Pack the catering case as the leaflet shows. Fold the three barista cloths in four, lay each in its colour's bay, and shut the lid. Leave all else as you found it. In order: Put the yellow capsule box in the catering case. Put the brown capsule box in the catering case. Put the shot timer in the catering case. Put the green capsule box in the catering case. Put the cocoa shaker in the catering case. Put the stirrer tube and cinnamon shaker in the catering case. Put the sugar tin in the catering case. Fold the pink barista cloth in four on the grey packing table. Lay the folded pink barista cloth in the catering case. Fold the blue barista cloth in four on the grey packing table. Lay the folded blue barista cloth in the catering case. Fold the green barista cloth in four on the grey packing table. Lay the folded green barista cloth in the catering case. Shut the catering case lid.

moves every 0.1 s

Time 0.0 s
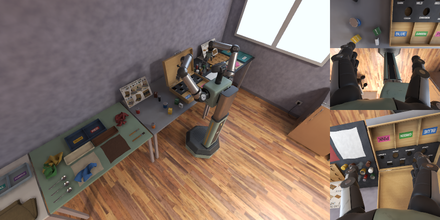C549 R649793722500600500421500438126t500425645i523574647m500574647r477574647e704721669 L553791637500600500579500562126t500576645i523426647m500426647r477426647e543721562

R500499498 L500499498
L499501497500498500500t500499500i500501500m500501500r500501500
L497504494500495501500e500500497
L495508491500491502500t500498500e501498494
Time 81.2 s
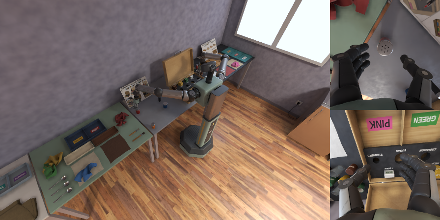C549 R634850736500600500426500433069t500456645i523542647m500542647r477542647e695766698 L408865584488599503527500596074t500547645i523455646m500455646r477455646e484778553

hold
hold
R500500500
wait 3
L502503499
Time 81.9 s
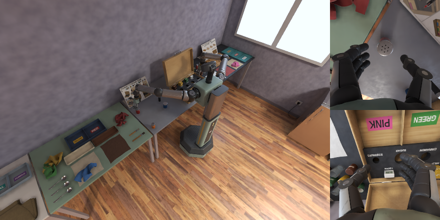C549 R634851736500600500426500433069t500456645i523542647m500542647r477542647e695766698 L408865584488599503527500596074t500547645i523455646m500455646r477455646e484778553

L501509499
L500515500
L499518502t500499500i500501500r500501500
L499521501m500501500
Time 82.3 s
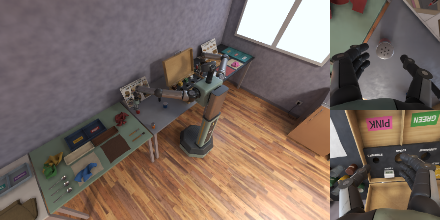C549 R634851736500600500426500433069t500456645i523542647m500542647r477542647e695766698 L407871584489599503527500596074t500547645i523455646m500455646r477455646e484782555

L500522500t500498500i500502500m500502500r500502500
L501518500i500501500m500501500r500501500
L501514500t500494500i500503500m500503500r500503500
L502510500t500497500i500503500m500503500
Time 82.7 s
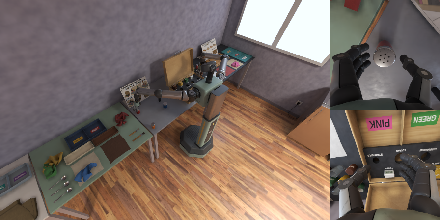C549 R634851736500600500426500433069t500456645i523542647m500542647r477542647e695766698 L407880584489599503527500596071t500545645i523456646m500456646r477457646e484788557

L502506500t500496500r500503500
Lt500499500m500501500r500501500
L502500499m500501500
Lt500501500
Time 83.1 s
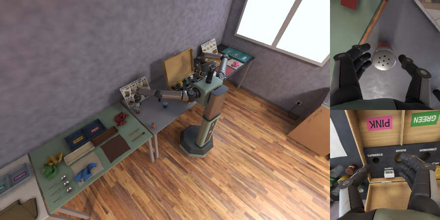C549 R634851736500600500426500433069t500456645i523542647m500542647r477542647e695766698 L407882584488599503527500596066t500542645i523459646m500459647r477459646e484789557

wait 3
L501499499
hold
hold
L502499499
hold
hold
Lt500496500i500504500m500504500r500504500
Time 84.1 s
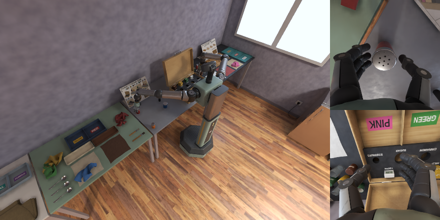C549 R634851736500600500426500433069t500456645i523542647m500542647r477542647e695766698 L407882584488599503527500596066t500543645i523459646m500459647r477459646e484789558

Lt500495500i500505500m500505500r500505500
Li500505500m500505500r500505500
Lt500495500i500505500m500505500r500505500
Lt500495500i500505500m500505500r500505500
Lt500495500i500505500m500505500r500505500
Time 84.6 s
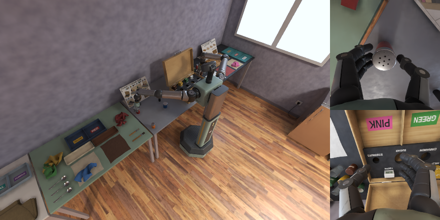C549 R634851736500600500426500433069t500456645i523542647m500542647r477542647e695766698 L407882584488599503527500596054t500537645i523465646m500465647r477465646e484789558

Lt500495500i500505500m500505500r500505500
Lt500495500i500505500m500499500r500505500
Lt500499500i500505500m500499500r500505500
Li500505500r500505500
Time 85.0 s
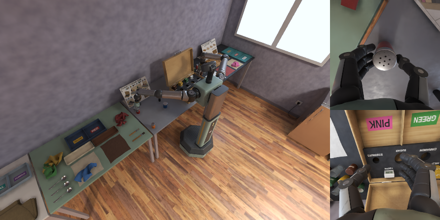C549 R634851736500600500426500433069t500456645i523542647m500542647r477542647e695766698 L407882584488599503527500596050t500533645i523470646m500466647r477471646e484789558

Lt500501500i500505500r500505500
Li500505500r500505500
Li500505500r500505500
Li500505500r500505500
Lt500499500i500499500r500500499
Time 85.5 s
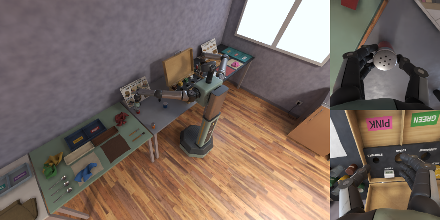C549 R634851736500600500426500433069t500456645i523542647m500542647r477542647e695766698 L407882584488599503527500596051t500535645i523476647m500466647r477476647e484789558

L502494499t500493499i500501500m500503500r500501500
L503485500t500488498i500503499m500506499r500503499
L504473500t500485497i500507498m500507499r500506499
L505461499t500487497
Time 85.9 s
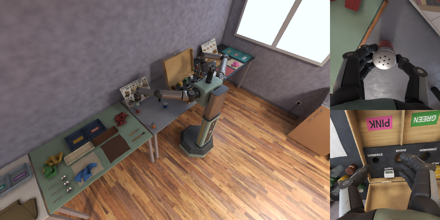C549 R634851736500600500426500433069t500456645i523542647m500542647r477542647e695766698 L407876585488599503527500596048t500532645i523476647m500467647r477477646e484785555

L505455498t500487497i500509498m500509499r500508499
L505456498
L507461500r500507498
L514469504500501500500
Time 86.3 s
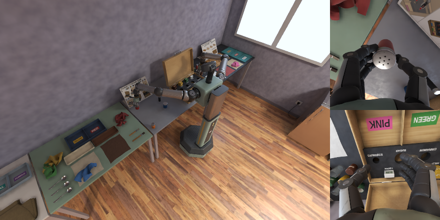C549 R634851736500600500426500433069t500456645i523542647m500542647r477542647e695766698 L409858584488599503527500596047t500532645i523476647m500467647r477478647e485775551

L522477510500502500500
L529486517500503500500
L535493521500504499500
L538497522500504499500
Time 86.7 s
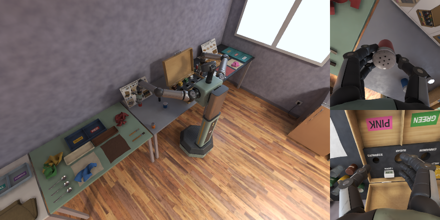C549 R634850736500600500426500433069t500456645i523542647m500542647r477542647e695766698 L420852591488599504532500595047t500532645i523476647m500467647r477478646e485770543

L538498522500503500500
L538498521500503500500
L537498521500504499500
L537498523501504499500
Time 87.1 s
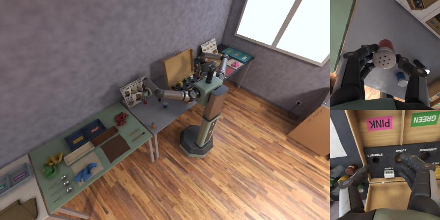C549 R634851736500600500426500433069t500456645i523542647m500542647r477542647e695766698 L436852601488599504537501593047t500532645i523476647m500467647r477478646e486769539

L537499523501504500500e501495507
Re496497500 L537500522500504500500
R501499499 L538499522500504499500
L538498523500504499500e502490515
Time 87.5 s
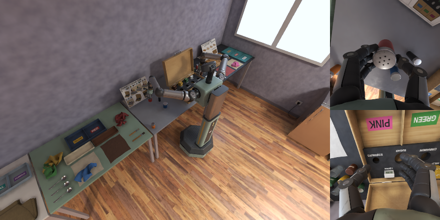C549 R634851736500600500426500433069t500456645i523542647m500542647r477542647e695766698 L452852612489599505542500591047t500532645i523476647m500467647r477478646e486767541

L537498523500504500500e503488517
L537497523500504500500e502491518
L537497523500503499500e502494520
L538497524500503499500e503494523
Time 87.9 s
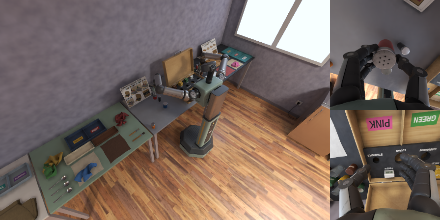C549 R634851736500600500426500433069t500456645i523542647m500542647r477542647e695766698 L468851623489599505547500588047t500532645i523477647m500467647r477478646e487763549

L538497523500504500500e503495523
L538497523501504500500e506489525
L537498522501504500500e508486526
L537498523500504500500e509490528
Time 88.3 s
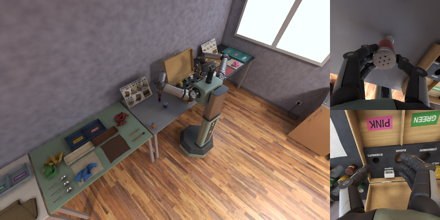C549 R634851736500600500426500433069t500456645i523542647m500542647r477542647e695765698 L484850634489599506552500585047t500532645i523477647m500467647r477478646e489759559

L537499523500504499500e509494530
L536500522500504499500
L536498523501504500500
L536498522501504500500
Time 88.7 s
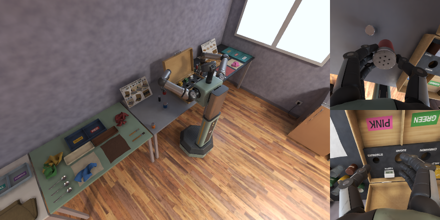C549 R634851736500600500426500433069t500456645i523542647m500542647r477542647e695766698 L500850645490599507557500582047t500532645i523477647m500467647r477478646e493756571

L535497522500504500500
L536497522500503499500
L537497522500503499500
L538499522500504500500e519497532
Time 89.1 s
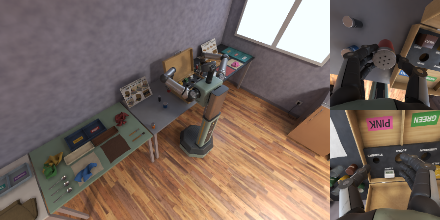C549 R634851736500600500426500433069t500456645i523542647m500542647r477542647e695766698 L516850655491599507561500579047t500532645i523477647m500467647r477478646e499755584

L537499522501504500500e521497532
L536499522501504500500
L535500522501504500500
L535501523500504500500
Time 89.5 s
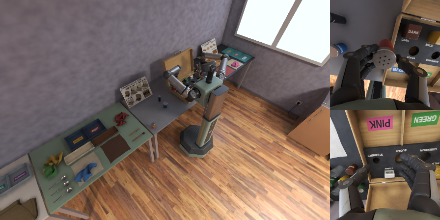C549 R634851736500600500426500433069t500456645i523542647m500542647r477542647e695765698 L532850666491599508566500575047t500532645i523477647m500467647r477478646e508755597

L536502525500504499500
L535502525501503500500
L535502525501503500500
L534501525501504500500
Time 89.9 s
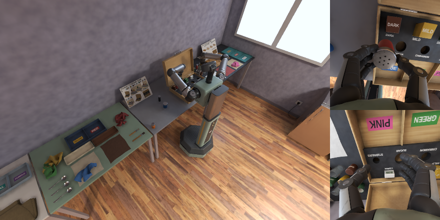C549 R634851736500600500426500433069t500456645i523542647m500542647r477542647e695765698 L548851678491599508570500572047t500532645i523477647m500467647r477478646e520757611

L531502524501504500500
L530504522500503500500
L525511517500503500500
L517520511
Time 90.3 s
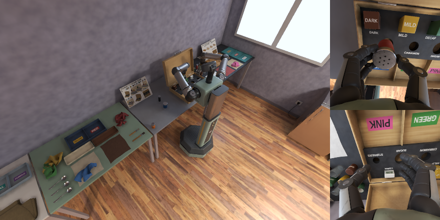C549 R634851736500600500426500433069t500456645i523542647m500542647r477542647e695765698 L560854689492599508574500568047t500532645i523477647m500467647r477478646e533760620

L509527505
L503530500
L500526499
L500518499
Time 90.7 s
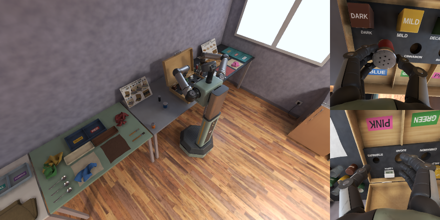C549 R634851736500600500426500433069t500456645i523542647m500542647r477542647e695765698 L563867691492599509574500567047t500532645i523477647m500467647r477478646e535768624

L501510498
L500503498
hold
hold
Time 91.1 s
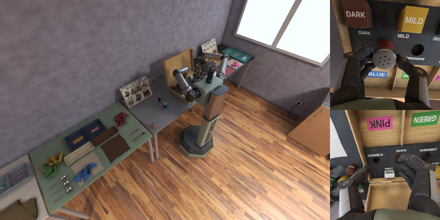C549 R634851736500600500426500433069t500456645i523542647m500542647r477542647e695765698 L563870691492599509574500567047t500531645i523477647m500467647r477478646e535770624

hold
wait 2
L499499498i500509497m500508498r500505499
hold
L499499498
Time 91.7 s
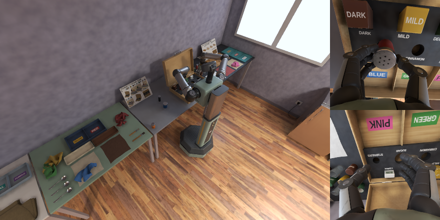C549 R634851736500600500426500433069t500456645i523542647m500542647r477542647e695765698 L563870691492599509574500567046t500532645i523477646m500467647r477478646e535770624

hold
hold
L499499498499500499500
L499499497497500498500
L498499497496500498500
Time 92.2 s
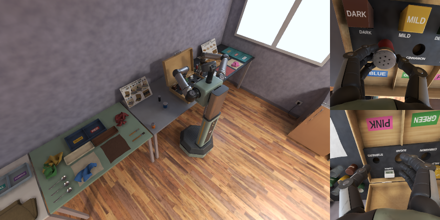C549 R634851736500600500426500433069t500456645i523542647m500542647r477542647e695765698 L562870690494600506574501567046t500532645i523477646m500467646r477478646e535770624

L498500497496500497500
hold
L499499498499500499500
L500499498499500499500
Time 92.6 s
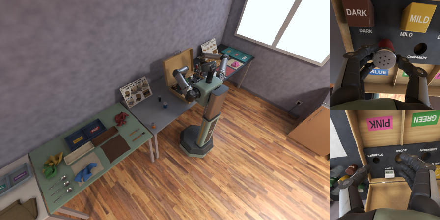C549 R634851736500600500426500433069t500456645i523542647m500542647r477542647e695765698 L562870690496600502574501567046t500532645i523477646m500467646r477478646e535771625

hold
hold
hold
L500499497
L500499496
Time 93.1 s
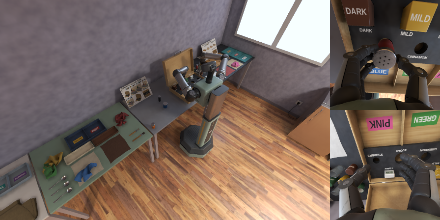C549 R634851736500600500426500433069t500456645i523542647m500542647r477542647e695765698 L562871689497600502574501567046t500532645i523477646m500467646r477478646e535771625

L500501497
L500503497
L500505497
L500505498
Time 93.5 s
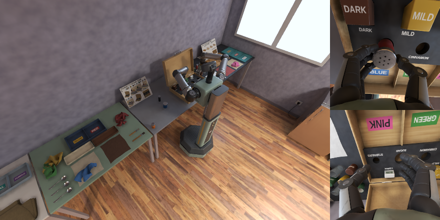C549 R634851736500600500426500433069t500456645i523542647m500542647r477542647e695765698 L562873689497600502574501567046t500532645i523477646m500467646r477478646e535772625

L500505499
L500505499
L499504498
L499504498
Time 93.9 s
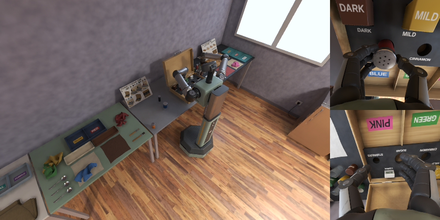C549 R634851736500600500426500433069t500456645i523542647m500542647r477542647e695765698 L562875689497600502574501567046t500532645i523477646m500468646r477478646e535774625

L500504498
L500504498
L500503498
L500503498
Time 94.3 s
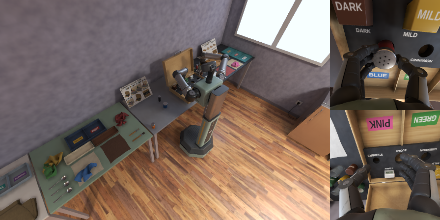C549 R634851736500600500426500433069t500456645i523542647m500542647r477542647e695765698 L562877689497600502574501567046t500532645i523477646m500468646r477478646e535775625

L500502498
L500501498
hold
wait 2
L500499498t500493499i500504499m500504499r500503499
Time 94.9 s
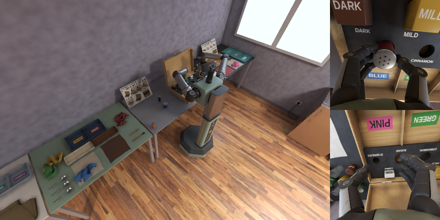C549 R634851736500600500426500433069t500456645i523542647m500542647r477542647e695765698 L562878689497600502574501567046t500532645i523477646m500468646r477478646e535776626

Lt500501500i500501500m500501500r500501500
Li500499500m500499500r500499500
hold
Lt500500499i500499500m500498500r500498500
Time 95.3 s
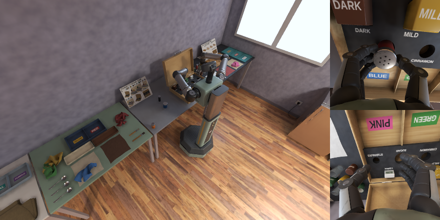C549 R634851736500600500426500433069t500456645i523542647m500542647r477542647e695765698 L562878689497600502574501567050t500534645i523476647m500466647r477477647e535776626

Li500498500r500498500
Lt500504500i500494500m500495500r500494500
Lt500509500i500486500m500492500r500486500
Lt500511500i500485500m500491500r500484500
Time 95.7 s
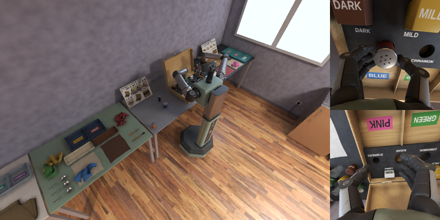C549 R634851736500600500426500433069t500456645i523542647m500542647r477542647e695765698 L562878689497600502574501567060t500538645i523468647m500461647r477469647e535776626

Lt500508500i500489500m500494500r500488500
Lt500503500i500495500m500498500
Lt500499500m500501500r500498500
Lm500502500
Lm500503500
Lm500502500
hold
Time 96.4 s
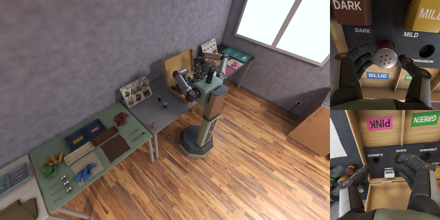C549 R634851736500600500426500433069t500456645i523542647m500542647r477542647e695765698 L562878689497600502574501567065t500542645i523460647m500460647r477460647e535776626

hold
R496499496 L499496498t500496500i500504500m500503500r500504500
R492500494500499500500 L499493498t500493500i500507500m500507500r500507500
R487500491 L500490498t500490500i500510500m500510500r500510500
R483500489500499500500 L501489498t500488500i500511500m500512500r500511500
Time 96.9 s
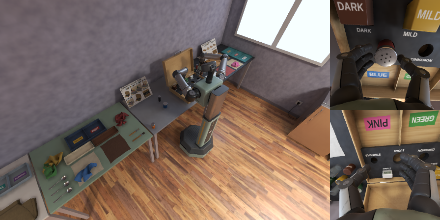C549 R631851734500600500426500432069t500456645i523542647m500542647r477542647e693765698 L562876689497600502574501567055t500537645i523466647m500465647r477466647e535774625

R481500488500499500500 L500487498t500488500i500512500m500512500r500512500
R481501488500498500500 L499486497t500499500i500500499m500500499r500500499
R483500488e486493502 L499486497t500497499i500499499m500501499r500499499
R484499488t500501500r500499500e486488501 L500487498t500494498i500503499m500503499r500503499
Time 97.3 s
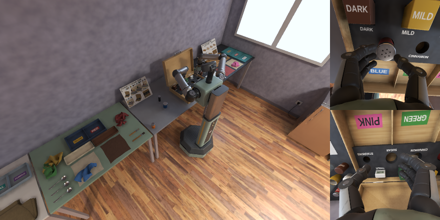C549 R623852730500600500428500431069t500456645i523542647m500542647r477543647e688763699 L562870688497600502574501567042t500531645i523472646m500471646r477472646e534771624

R484499489500499500500e486491501 L500486499t500495499i500503500m500503500r500503500
R484500489500498500500 L500487499t500501500i500500501m500500501r500500501
R483499489 L499487499t500509501i500491501m500492501r500491501
R483498488500499501500 L499486499t500504501i500497500m500498500r500497500
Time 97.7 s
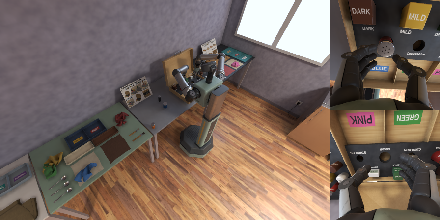C549 R616852725500600500429500430068t500457645i523542647m500542647r477542647e682761700 L562865689497600502574501567040t500529644i523472647m500472647r477472647e534768623

R484499487i500499500m500499500 L499487497t500505501i500496500m500496500r500496500
R484500488500499500500 L497487495m500499500
R483500488500498500500 L489489490t500505500i500495500m500495500r500495500
R483500487t500501500m500499500r500499500 L480492485500499500500t500508500i500492500m500493500r500492500
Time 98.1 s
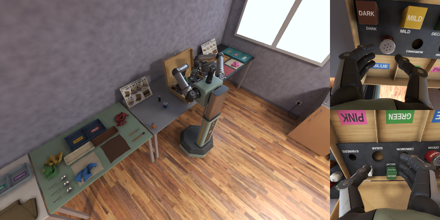C549 R609852721500600500430500428068t500457645i523542647m500542647r477542647e677760701 L560860687497600502574501567048t500533645i523468647m500468647r477468647e532764621

R484500487500499500500 L470496480499499499500t500510500i500490500m500490500r500490500e476492484
R484501487500498500500 L465498476499499499500i500492500r500492500
R483501488 L464499474500498499500
R483500489500499500500 L464499475500498499500
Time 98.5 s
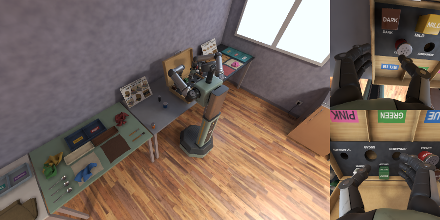C549 R602853715500600500432500427067t500457645i523541647m500541647r477541647e671760702 L546859677498600502572500569065t500542645i523459647m500459647r477459647e519761612

R483499490500499500500t500501500i500499500m500499500r500499500e482496500 L464498476499499499500
R483500489500499500500 L463497475499499499500
R483499488 L463497474499498500500t500501500
R484499488500498500500t500501500i500499500m500499500r500499500 L463497472499498500500
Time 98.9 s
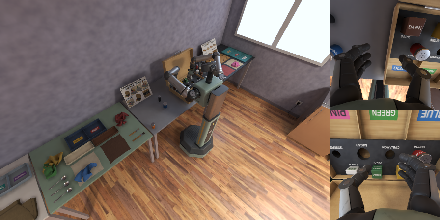C549 R594853711500600500433500426066t500458645i523541647m500541647r477541647e664758701 L530858667499600501571500571067t500543645i523458647m500458647r477458647e508760600

R484499488t500504500i500498500m500498500r500498500 L464498473
R484501488t500501500i500499500m500499500r500499500 L464499475500498499500
R484501488500499501500 L465499476
R483501488500498500500 L466500475499498500500
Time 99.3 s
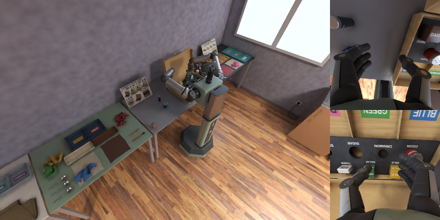C549 R587854706500600500435500424063t500459645i523540647m500540647r477540647e657759701 L514858655500600501569499572067t500543645i523458647m500458647r477458647e498760587

R483501489 L467501475499498500500e488499477
R483500489500499500500 L464503474500498500500
R483500489500499501500 L464504474500497500500
R483500489500499501500 L464503474
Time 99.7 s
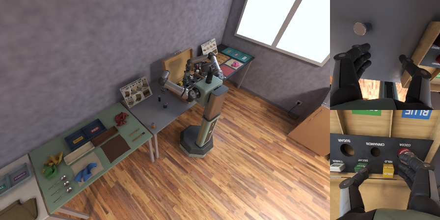C549 R579854702500600499436500423063t500459645i523540647m500540647r477540647e649759700 L499859644501600500566500575067t500543645i523458647m500458647r477458647e493760575

R483500489500498500500t500501500i500499500m500499500r500499500e480498496 L466502475500498501500
R484500489 L468503476500497501500
R484500489501499500500 L468504475500497500500
R484501489i500499500m500499500r500499500 L468504474500498500500
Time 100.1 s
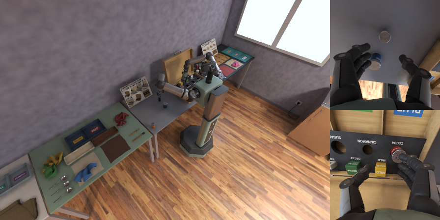C549 R572855697501600500438500422062t500459645i523539647m500539647r477539647e641758699 L484861633500600500563500577067t500543645i523458647m500458647r477458647e489762564

R485500489500498501500 L467503474500498500500
R486500489 L467502475500498501500
R488500491500499500500 L470500478500498501500
R490500492500499500500 L476499482500498500500e500500492
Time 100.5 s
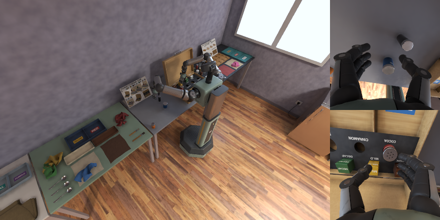C549 R565855692500600500439500421062t500460645i523539647m500539647r477539647e635759697 L469862622500600500561500579067t500543645i523458647m500458647r477458647e487764555

R492499494 L482499486
R495499496 L489499491
L496499495
hold
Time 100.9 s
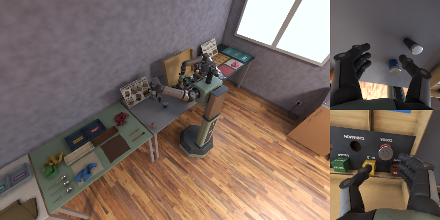C549 R562855691500600500440500420062t500460645i523539647m500539647r477539647e632759696 L463862618501600500560499580067t500543645i523458647m500458647r477458647e487764552

hold
hold
L501499500
B500500501
B500500507
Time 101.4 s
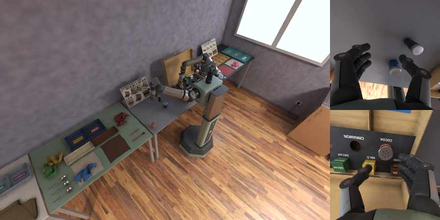C549 R561855690500600500440500420062t500460645i523539647m500539647r477539647e632759696 L463863617500600500560500580067t500543645i523458647m500458647r477458647e487764552

B500500519
B500500534
B500500546
B500500556
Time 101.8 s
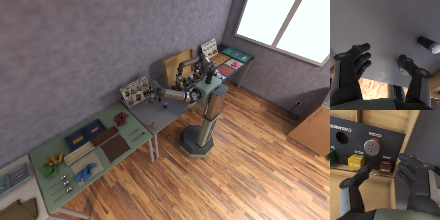C549 R548855682500600500449500414062t500460645i523539647m500539647r477539647e620759696 L459863599500600500551500586067t500543645i523458647m500458647r477458647e489764539

B500500564
B500500571
B500500574
B500500573
